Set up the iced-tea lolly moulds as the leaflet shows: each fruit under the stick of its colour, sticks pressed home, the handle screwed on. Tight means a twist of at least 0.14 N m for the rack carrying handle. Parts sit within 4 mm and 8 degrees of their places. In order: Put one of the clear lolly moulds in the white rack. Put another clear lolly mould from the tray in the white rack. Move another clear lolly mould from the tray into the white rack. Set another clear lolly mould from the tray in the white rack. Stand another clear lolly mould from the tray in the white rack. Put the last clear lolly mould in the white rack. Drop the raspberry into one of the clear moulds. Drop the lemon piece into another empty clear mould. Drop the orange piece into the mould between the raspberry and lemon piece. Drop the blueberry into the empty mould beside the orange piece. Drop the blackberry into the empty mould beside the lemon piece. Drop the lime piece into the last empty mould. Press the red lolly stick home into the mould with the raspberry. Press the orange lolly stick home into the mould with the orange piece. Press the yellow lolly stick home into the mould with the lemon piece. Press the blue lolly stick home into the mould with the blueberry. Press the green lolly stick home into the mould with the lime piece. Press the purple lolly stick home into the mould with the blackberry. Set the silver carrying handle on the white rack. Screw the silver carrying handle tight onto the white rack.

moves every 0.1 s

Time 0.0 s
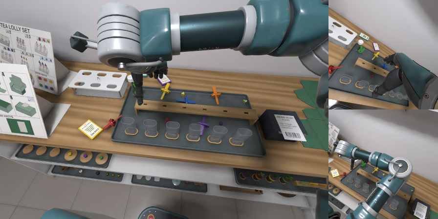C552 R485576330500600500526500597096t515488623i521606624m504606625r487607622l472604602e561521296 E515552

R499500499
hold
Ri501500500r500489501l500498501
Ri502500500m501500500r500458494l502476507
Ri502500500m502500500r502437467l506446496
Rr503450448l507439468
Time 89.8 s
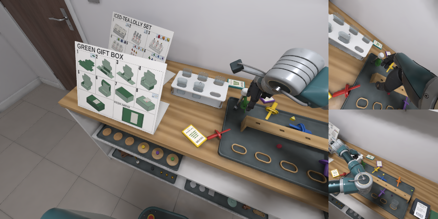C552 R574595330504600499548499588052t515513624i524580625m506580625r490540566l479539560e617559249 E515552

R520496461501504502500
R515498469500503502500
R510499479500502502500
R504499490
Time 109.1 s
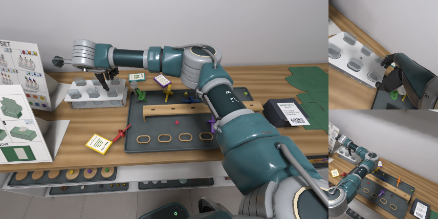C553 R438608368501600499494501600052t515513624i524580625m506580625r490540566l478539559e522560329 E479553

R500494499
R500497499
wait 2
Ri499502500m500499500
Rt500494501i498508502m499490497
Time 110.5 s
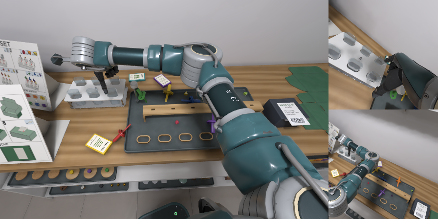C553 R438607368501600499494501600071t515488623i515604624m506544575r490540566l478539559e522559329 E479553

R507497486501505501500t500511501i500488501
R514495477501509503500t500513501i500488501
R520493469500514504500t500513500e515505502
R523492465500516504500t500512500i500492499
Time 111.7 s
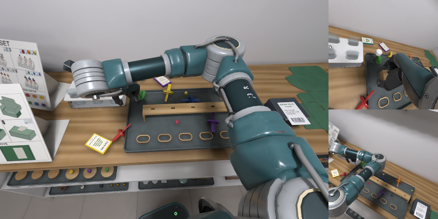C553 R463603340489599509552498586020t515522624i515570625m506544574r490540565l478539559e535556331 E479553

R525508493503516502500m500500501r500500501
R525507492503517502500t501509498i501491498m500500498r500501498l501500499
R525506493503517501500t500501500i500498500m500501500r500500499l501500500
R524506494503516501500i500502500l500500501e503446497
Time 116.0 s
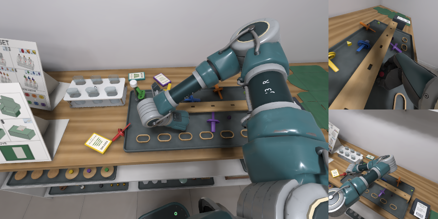C553 R513635336498594534600500505018t516524624i515569625m507544574r490540566l479539560e552546329 E479553

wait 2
R500501498t499506500i500495500
hold
Ri500495500
Rt499505500i500495500
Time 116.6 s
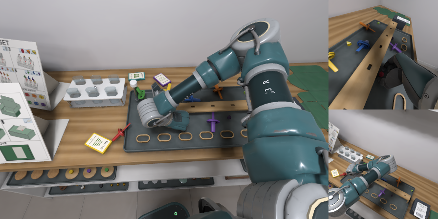C553 R513635336498594534600500505011t516527625i515564626m507544574r490540566l479539560e552546329 E479553

Rt498505500i500495500
Rt499506500i501494500
Rt499507499i501494500
Rt499507499i501494500
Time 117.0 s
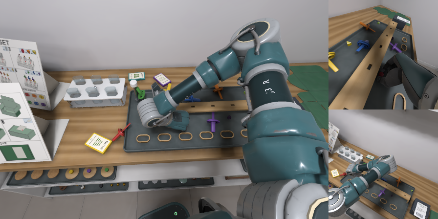C553 R512635336498594534600500505006t517530625i516559626m507544574r490540566l479539560e552546329 E479553

R500501498t498505499i500497499
R500499498t499508497i501494497m500500498r500500498l500500498
R500497497m500500497r500500497
R499493496t499508498i501492498m500500497l500500497
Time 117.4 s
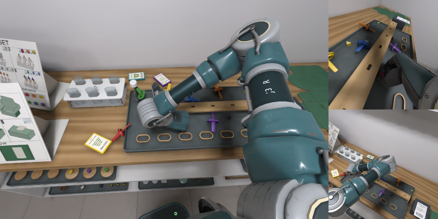C553 R513635335499594534600500505004t516532624i516558625m507544572r490540564l479539558e552546329 E479553

R498489495t500507499i501493499m500500497r500500497
R499488495m500500497l500501498
R500489495t501507499r500501498l500501498
R500489495
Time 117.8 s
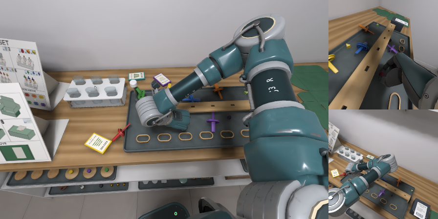C553 R513631334499594534600500505004t515532625i516558626m507544569r490541561l479540555e553544328 E479553

R500489495
R500491495
R500495495
R500497497
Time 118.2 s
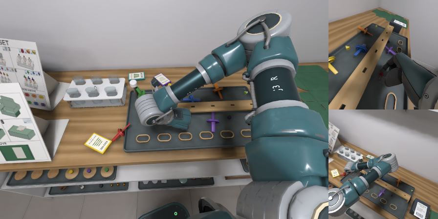C553 R513627332499594534600500505004t515532625i516558626m507544569r490541561l479540555e554542328 E479553

hold
hold
hold
R495495497500496500500
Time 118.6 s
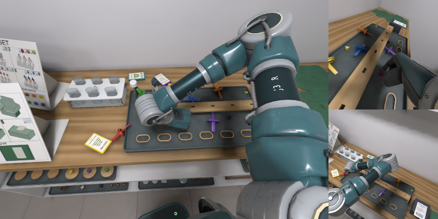C553 R513627332499594534600500505004t515532625i516558626m507544569r490541561l479540555e554542328 E479553

R491490496500492500500
R486485495501487500500
R484482495501484500500
R483480495500483500500
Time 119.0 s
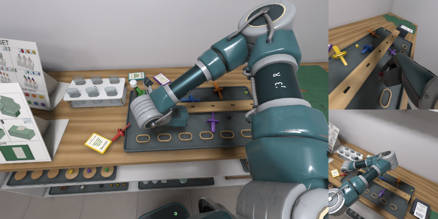C553 R507620331492594533597500524004t515532625i516558626m507544569r490541561l479540555e552538328 E479553

R483479495500483500500
R483480495500482500500
R482480496500482500500e498482496
R479482500501483500500t502507498
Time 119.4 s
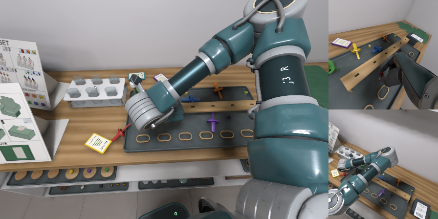C553 R499612329484594530588500548004t515532625i516558626m507544569r490541561l479540555e551532326 E479553

R476485503502483500500
R472489506502482500500
R470491509503482501500
R470493509503483501500
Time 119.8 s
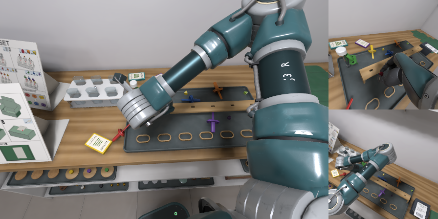C553 R488608333476593528573498569004t517532625i516558626m507544569r490541561l479540555e548527326 E479553

R470494508503483501500
R470494509503483501500
R470494510504483501500
R470494510504482501500
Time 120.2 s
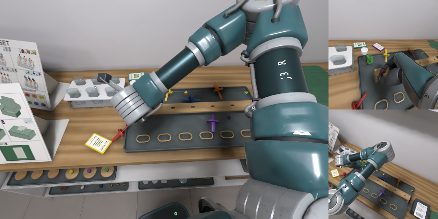C553 R475606337469592525554495584004t517532625i516558626m507544569r490541561l479540555e545526326 E479553

R470494510503482501500
R469493510503483501500e496495498
R468493509503483501500i501492497m500500499r500500499
R468493508504482501500t500508498i501491497
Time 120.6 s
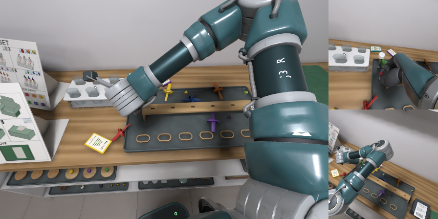C553 R462603341463591520531492595004t517532625i516558626m507544568r490541560l479540555e543524325 E479553

R470493509504482501500m500500498l500500499
R472493511503483501500r500501499
R471494513503484501500
R467496515503486501500
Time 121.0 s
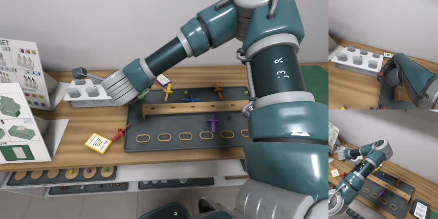C553 R449600347458589515507487599004t517532625i516558626m507544567r490542560l478540554e541524325 E479553

R464499518502489501500
R463501522502492502500e479507503
R464502526502495502500
R463503526502496502500
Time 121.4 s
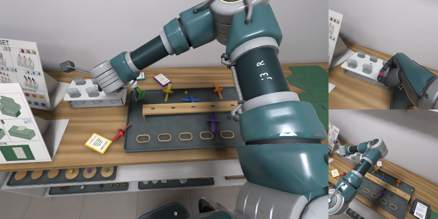C553 R434601357455588512496484599004t517532625i516558626m507544567r490542559l478540554e533526326 E479553

R462503526502496502500
R462503526502496502500
R463503527502496502500e473521502
R463504527502496502500e474527502
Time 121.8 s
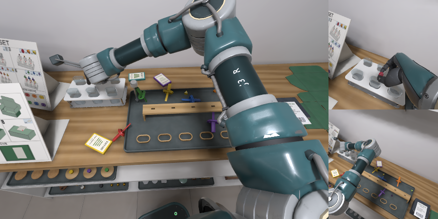C553 R418603368452587511490482598004t517532625i516558626m507544567r490542559l478540554e522533327 E479553

R462505528501496502500
R461504527501496502500
R462504526502496502500
R464508524502496502500
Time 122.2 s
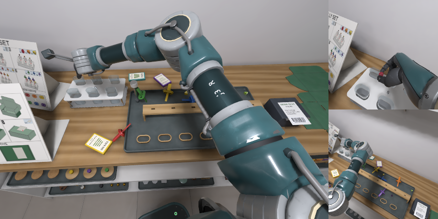C553 R403605380450586510484480597004t517532625i516558626m507544567r490542559l478540554e508542325 E479553

R468512521502497502500e463535488
R477516515e472536489
R488518509e481532491
R496512504e490522495
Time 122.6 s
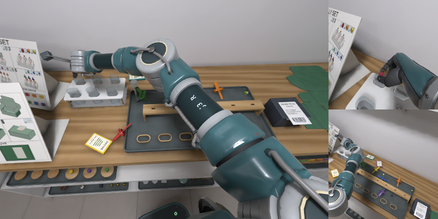C553 R395610386449585510482478596004t517532625i516558626m507544567r490542559l478540554e497554321 E479553

Rt500507498i501493498e496510497
hold
Rm500500501
Rr500499501l501500501
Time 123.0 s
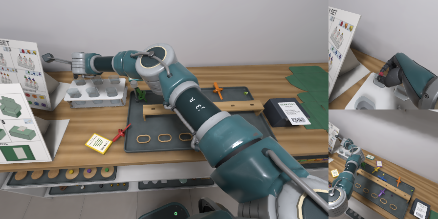C553 R394612386449585510482478596004t517532625i516558626m507544567r490542559l478540554e496556321 E479553

Rt499507499
R500500498
R501501496
hold
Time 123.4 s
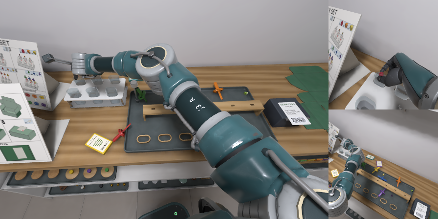C553 R394612386449585510482478596004t516532626i516558626m507544567r490541560l479540555e496556321 E479553

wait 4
R501500498
hold
hold
hold
Rt500503499i500496499
Rt500499500i500499500
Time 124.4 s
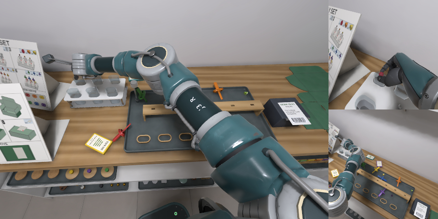C553 R395612386449585510482478596004t516532626i516558626m507544567r490541560l479540555e497556321 E479553

Ri500501500
Rt500498500i500502500
Rt500498500i500502500
Rt500497500i500503500
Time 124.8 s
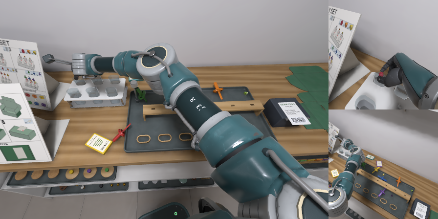C553 R395612386449585510482478596007t516530626i516560626m507544568r490541560l479540555e497556321 E479553

Rt499493499i499508499m500500502r500500502l500500502
Rt498490499i499509499r500499503
Rt499493499m500500502
Rt500499500i500503500m500500502r500500502l500500502
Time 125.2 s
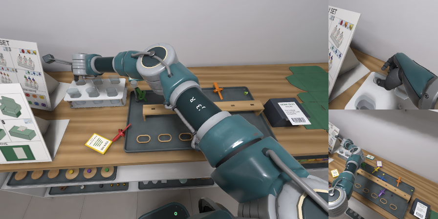C553 R395612386449585510482478596020t515521625i515569625m507544570r490540563l479540557e497556321 E479553

R501499497t500503500r500500502
Rm499500502r500500502l500500502
Rm499500502r500500502l500499501
Rm500500502l500499501
Rm500500502
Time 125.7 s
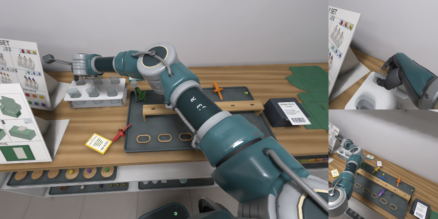C553 R395612386449585510482478596018t515524625i515570626m506544573r490540566l479539559e497556321 E479553

Rm500500502
hold
R501494497t500503499i500497499e503504501
R504485496t500507499i500494499m500500498r500500498l500500498e509501505
R511477494t500502500i500498500m500501500r499500500l500500501e517493508
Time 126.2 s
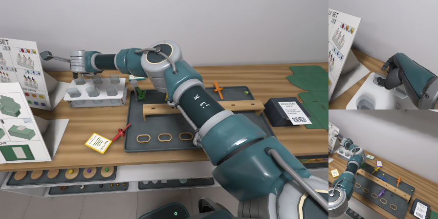C553 R396607385449585510482478596012t515528624i515566625m506543573r490540565l479539558e499555322 E479553

R518471492499501498500t500504499i500496499m500500498r500500498l500500499
R527473491498503497500t500497500i500502500m500500501r500500501l500500501
R536483491498504495500m500500501
R542488492497505494500t500497501
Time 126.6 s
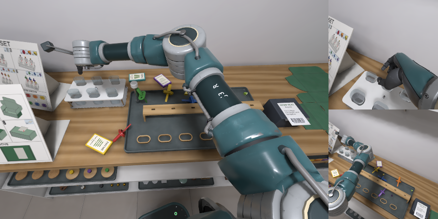C553 R408600382453588511486481597014t515526624i516567625m506544574r490540566l479539559e511549327 E479553

R544491492497505494500m500500501
R543492491497505494500
R541493491497506493500
R541494491497506493500
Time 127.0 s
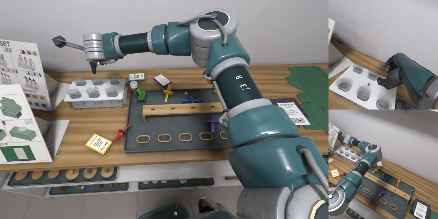C553 R426597379462592510493486599015t515526625i515568625m506544574r490540566l479539559e525542329 E479553

R543493490497505493500
R544493492496506493500
R543494496496507493500
R542498498496509494500
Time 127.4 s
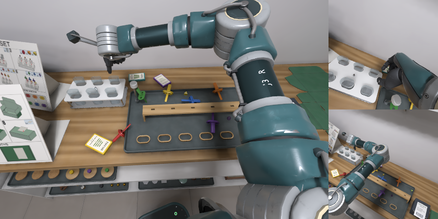C553 R447594377472595509503491600015t515526625i515568625m506544574r490540566l479539559e541536329 E479553

R542502498496511494500
R543503498496512495500e522493495
R544502498496512495500
R545500498496512495500
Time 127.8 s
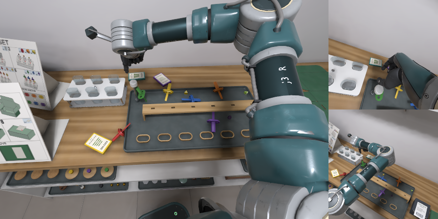C553 R463594376479597508517496598015t515526625i515568625m506544574r490540566l479539559e548532327 E479553

R545499498497513495500
R544501499497513494500
R543501499496512494500
R542501500496512495500
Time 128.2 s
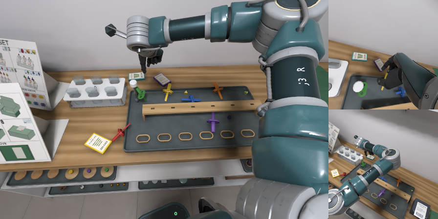C553 R482594376487599506535499594015t515526625i515568625m506544574r490540566l479539559e557531325 E479553

R543504501496513495500
R542509501497513496500
R539516502498512497500
R537522503499511498500e516508496
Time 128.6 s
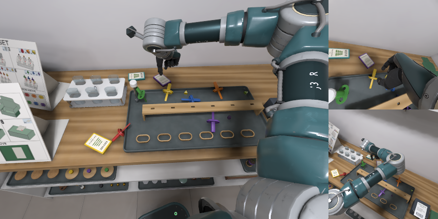C553 R500599377492600504551500586015t515526625i515568625m506544574r490540566l479539559e565533322 E479553

R536525503499511498500
R536525502499512498500
R536524501499512498500
R535523502500512499500
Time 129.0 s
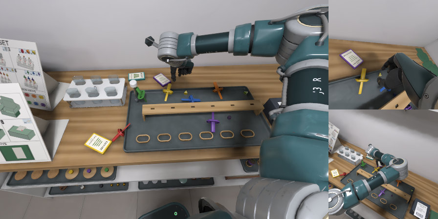C553 R515610378495600504565500576015t515526625i515568625m506544574r490540566l479539559e572537321 E479553

R535524503500512499500
R530527503499510498500
R520532501499506499500
R510532499500503499500
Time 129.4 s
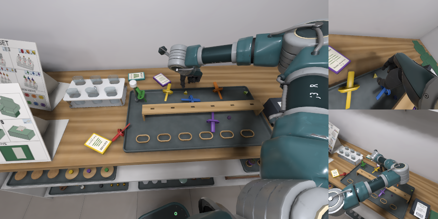C553 R526623380497600503573500568015t515526625i515568625m506544574r490540566l479539559e575543320 E479553

R505527498
R501518498
R500510498
R499507498
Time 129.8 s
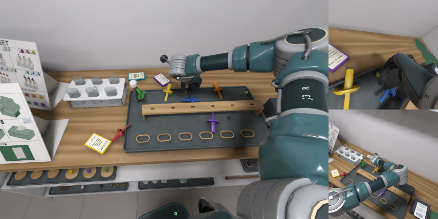C553 R527630379497600504574500568015t515526625i515568625m506544574r490540566l479539559e574546321 E479553

R499507498
R499508499
R499508500
R499507500e496501502
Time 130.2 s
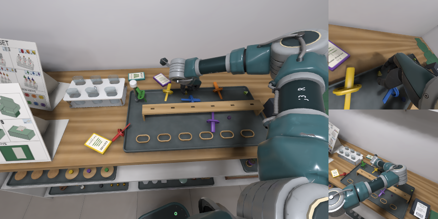C553 R527634380497600503574500568015t515526625i515568625m506544574r490540566l479539559e573548321 E479553

R500505499
R500503499
hold
hold
Ri499501501
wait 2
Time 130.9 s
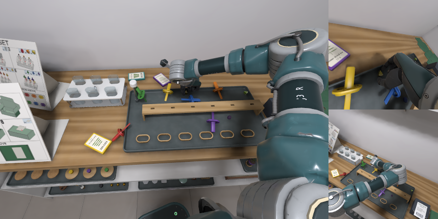C553 R527635380497600504574499568015t515526625i515567626m506544574r490540566l479539559e573548322 E479553

R500501499
hold
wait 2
Rt500506500i501494500
hold
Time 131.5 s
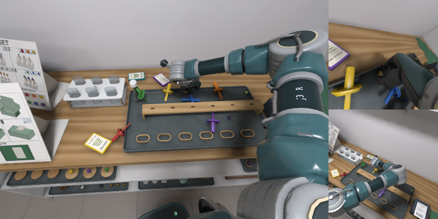C553 R527635380497600504574499568013t515527625i515566626m506544574r490540566l479539559e573548322 E479553

Rt500506500i501494500
Rt500505500i501494500
Rt500505500i501494500
Rt499505500i500494500
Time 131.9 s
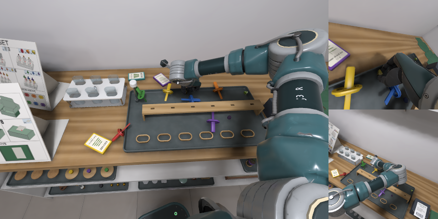C553 R527635380497600503574500568001t515534625i516558626m506544574r490540566l479539559e573548322 E479553

Rt500505500i500494500
Rt500505500i500494500
Rt500505500
Rt500503499i501496499
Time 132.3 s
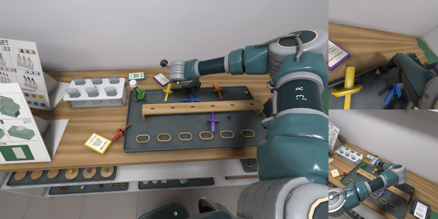C553 R527635380497600503574500568000t515541625i517551625m506544574r490540566l479539559e573548322 E479553

Rt500506498i501493498m500500498r500500498l500500498
Rt501504498i501495498m500500497r500500497
Rm500500497l501500497
R499499500t501502500i500501500m500500497r500501498
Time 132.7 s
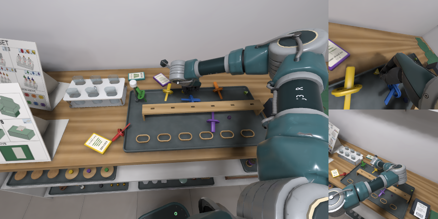C553 R527635380497600504574500568000t515540624i517547624m506544572r490540563l479539557e573548322 E479553

Ri500501501m500500499r500501500l500501500
Rm500500501r500500501l500500501
Rt500503500i499502501m500500503r500499502l500500502
Rt501507498i500496499m500500501r500499500l500500501
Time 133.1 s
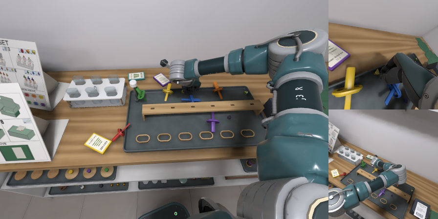C553 R527635380497600503574500568000t514541625i517551625m506544572r490540564l479539557e572548322 E479553

Ri501494498m500500498r500500498l500501499
R499498499t501505499i500496499
R499496499t501505499
R499493499t501504499l500500499
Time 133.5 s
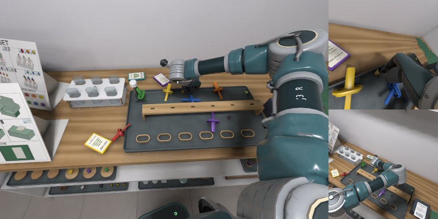C553 R527635380497600503574500568000t514542625i517550625m506544570r490540562l479540557e572548322 E479553

R500490498t501501499i500501500m500500501r500500501l500499501
R500488497m500500502r500500502l500499502
R500488497m500500503r500500503
R500488497t501502500m500500503l500500502
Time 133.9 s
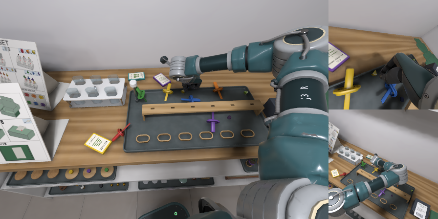C553 R527630380497600504574499568000t514540625i517549625m506543572r490540564l478539558e574546321 E479553

R500487497
R500488497r500500501
R500491498
R500494498t501503499
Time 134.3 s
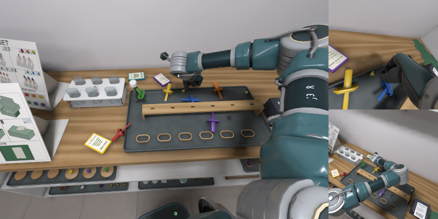C553 R527626379497600504574500568000t514540625i517549625m506543574r490540566l478539559e575544320 E479553

hold
hold
hold
hold
hold
R499499499
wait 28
R499500499500504500500
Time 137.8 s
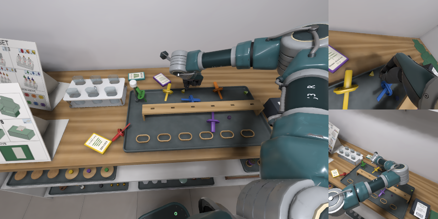C553 R527625379497600503574500568000t514540625i517549625m506543574r490540566l478539559e575544320 E479553

R498500500499507500500t501497500i499507502
R497500501499511500500t501490500i498514502
R496501501498514499500t501486499i498518501
R496501501498515499500i498517500
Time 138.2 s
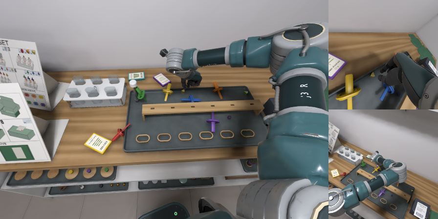C553 R527626380498600502583500556004t515532625i516560627m506543574r490540566l478539559e571545322 E479553

R495501501498515499500i499511499
R496500502499516499500t500498500i500503499
R496500502498516499500
R496500502498515499500i500498499
